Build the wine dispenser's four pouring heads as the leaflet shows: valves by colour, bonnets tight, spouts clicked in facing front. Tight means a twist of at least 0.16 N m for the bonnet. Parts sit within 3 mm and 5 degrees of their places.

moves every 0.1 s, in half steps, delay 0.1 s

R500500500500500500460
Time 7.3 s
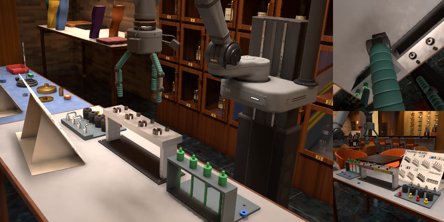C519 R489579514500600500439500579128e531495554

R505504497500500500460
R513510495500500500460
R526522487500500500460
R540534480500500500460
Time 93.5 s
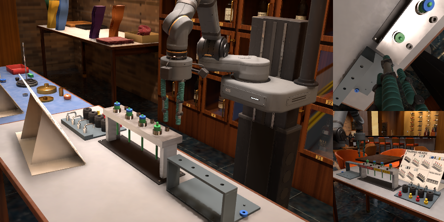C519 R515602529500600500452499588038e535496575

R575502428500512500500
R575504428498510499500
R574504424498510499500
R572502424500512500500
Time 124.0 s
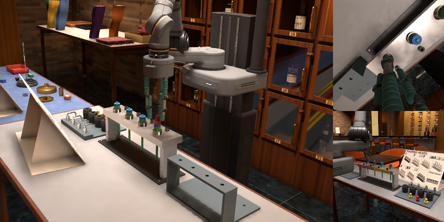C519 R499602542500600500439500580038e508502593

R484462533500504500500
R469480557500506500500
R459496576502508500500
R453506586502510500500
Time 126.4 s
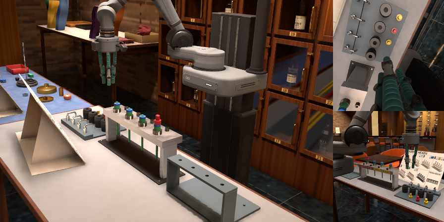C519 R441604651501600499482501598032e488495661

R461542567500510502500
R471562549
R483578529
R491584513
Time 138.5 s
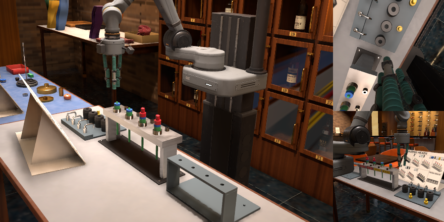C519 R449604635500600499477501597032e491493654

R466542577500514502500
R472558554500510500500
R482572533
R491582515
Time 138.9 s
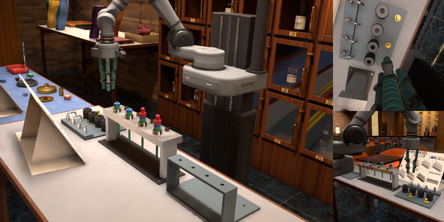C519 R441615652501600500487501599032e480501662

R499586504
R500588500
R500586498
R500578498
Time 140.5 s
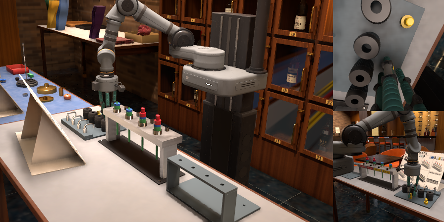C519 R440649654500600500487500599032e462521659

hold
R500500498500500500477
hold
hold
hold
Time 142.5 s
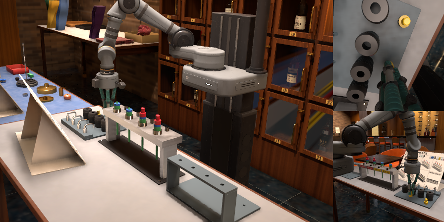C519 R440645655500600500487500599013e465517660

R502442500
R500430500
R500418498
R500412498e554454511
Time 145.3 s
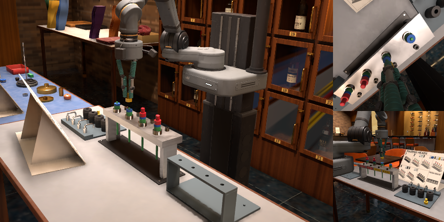C519 R472598578499600500439500579013e498494622

R500518500
hold
hold
R500500500
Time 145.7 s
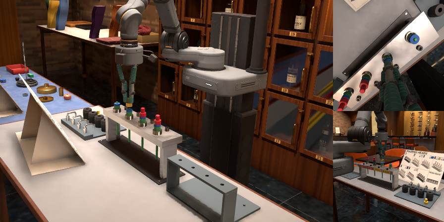C519 R472601578500600500439500579013e497496621

hold
hold
R500504500
R500506500
R500508500
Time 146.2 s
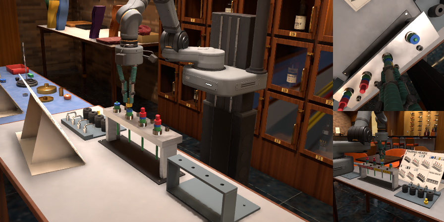C519 R472602578500600500439500579013e497496621

R500508500
R500506500
R500506500
R500508498
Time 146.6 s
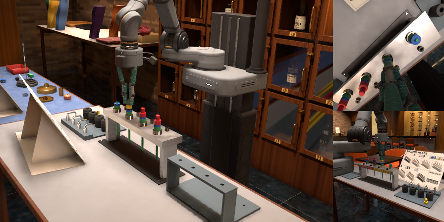C519 R472604578499600500439500579013e496496620

R500508498
R500508498
R500506500
R500506500
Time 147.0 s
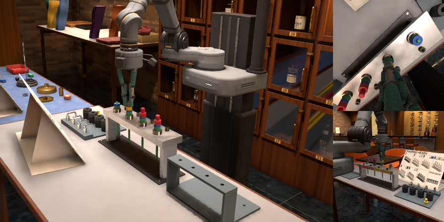C519 R472605578499600500439500579013e496497619

hold
hold
R500504500502500500519
hold
R500502500
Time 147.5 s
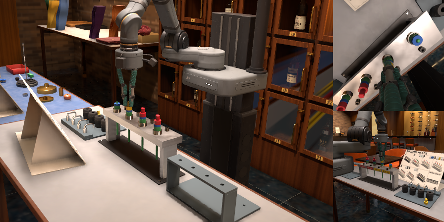C519 R472605578500600500439499579015e496497619

hold
R500498500
hold
hold
hold
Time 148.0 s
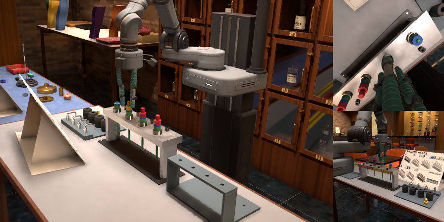C519 R472605578500600500439499579032e496497619

R500488500
R500474500
R499460502
R496454509
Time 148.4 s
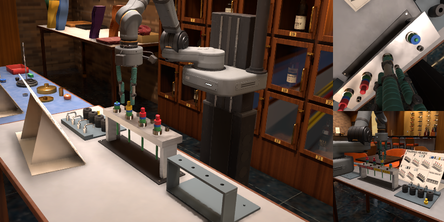C519 R472600578500600500439499579032e497495621

R485468531500504500500
R471488557500508498500
R459502576500512498500
R455508585500514500500
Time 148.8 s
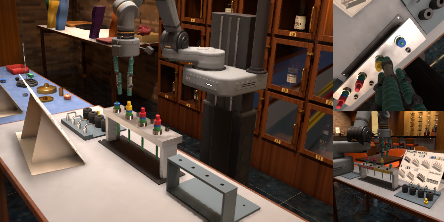C519 R467595586500600500442500582032e498493627

R459510591500514500500
R459510593500514500500
R457510593502514500500
R454510590502514500500
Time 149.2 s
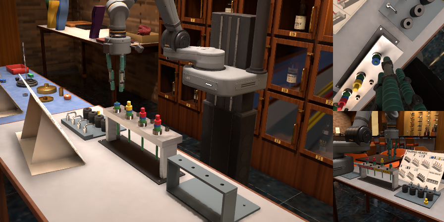C519 R458598606500600499452501588032e495492639

R456510587502514501500
R456508587500514502500
R459508591500514502500
R461508590500514500500
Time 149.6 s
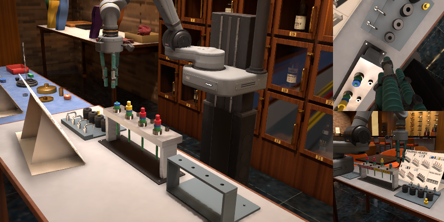C519 R448600626500600499461501592032e492493648

R459510591502514500500
R453510592502514501500
R453510594500514502500
R454510596500514502500
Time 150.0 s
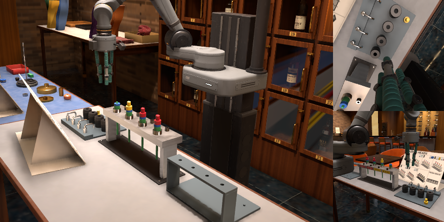C519 R437602649500600499473501596032e485496660

R455514594502516501500e470526547
R454520588502516501500
R460534578500514502500
R469550564500512502500
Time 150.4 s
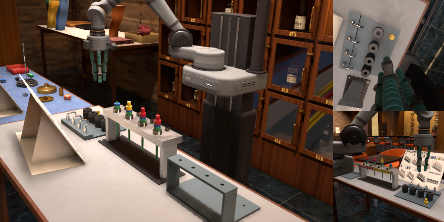C519 R429606666500600500483500599032e480500668

R478566545
R488576526
R494582510
R498584500
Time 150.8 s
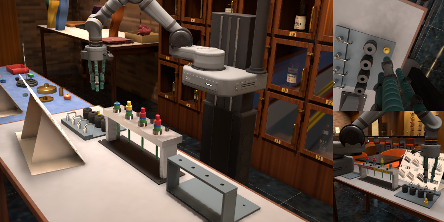C519 R425621675501600500487500599032e471508674

R500586498
R500584500
R500574500
R501562498
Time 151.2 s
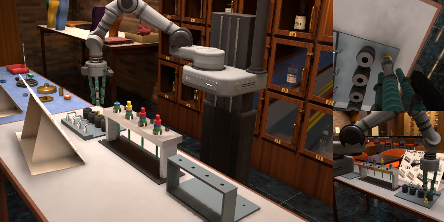C519 R424641676500600500487500599032e461521674

R501544498
R500526498
R500512500
hold
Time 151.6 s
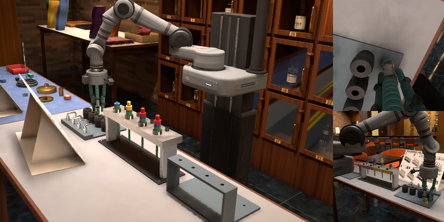C519 R425648675500600500487500599032e459526674

hold
hold
R500504500
R500506500
R498506500
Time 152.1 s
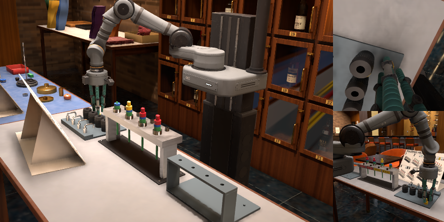C519 R425649675500600500487500599032e458526674

R498504500
R500502500
hold
hold
R500500500500500500477
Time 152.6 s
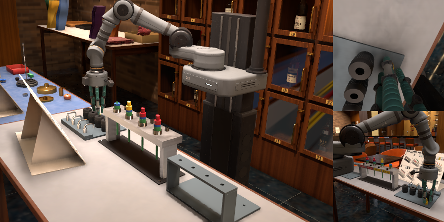C519 R425650675500600500487500599032e458527674

hold
hold
hold
hold
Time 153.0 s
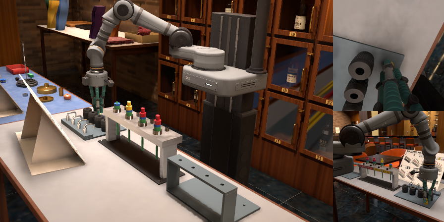C519 R425650675500600500487500599015e458527674

hold
hold
R500500500500500500495
R500500500500500500504
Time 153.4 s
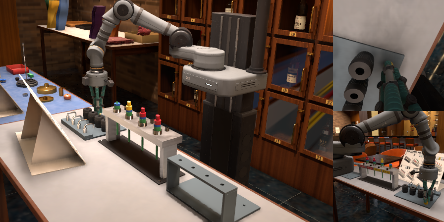C519 R425650675500600500487500599013e458527674

hold
hold
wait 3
R500488500
R500476500
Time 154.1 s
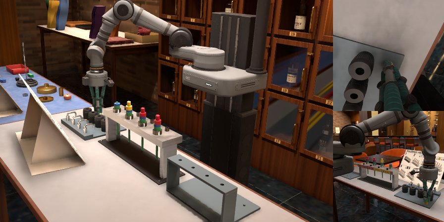C519 R424649675499600500487500599013e459526674

R500464500
R500454500
R500446500
R500440500
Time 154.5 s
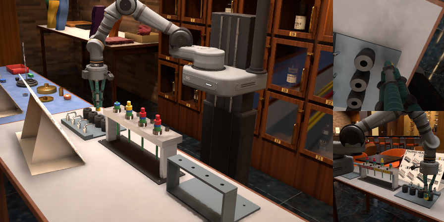C519 R424640676499600500487500599013e461521674

R500428498
R500416498e537458501
R500406500
R500402500
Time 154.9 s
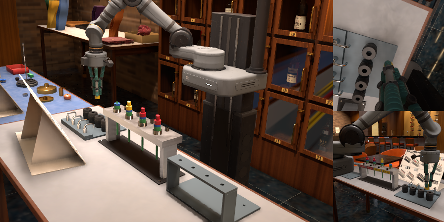C519 R424621675499600500487500599013e471509674

R501400496
R503404489
R516424465500494498500
R527444435500486498500
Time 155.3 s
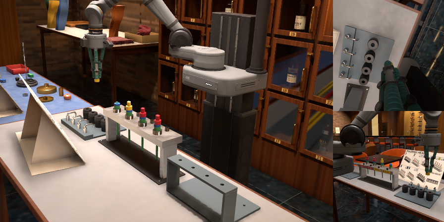C519 R426600672499600499485500599013e479500671

R536472415501482498500
R540490405501482498500
R542498405500482498500
R542498405500482498500
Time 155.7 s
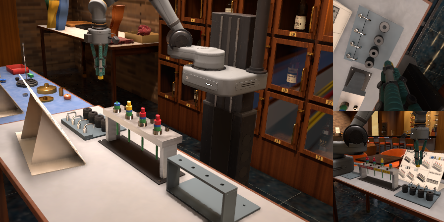C519 R434596652499600500472499596013e486495662

R542498405500482498500
R540498403498482499500
R539498402498482499500
R539496402500482500500e515500459
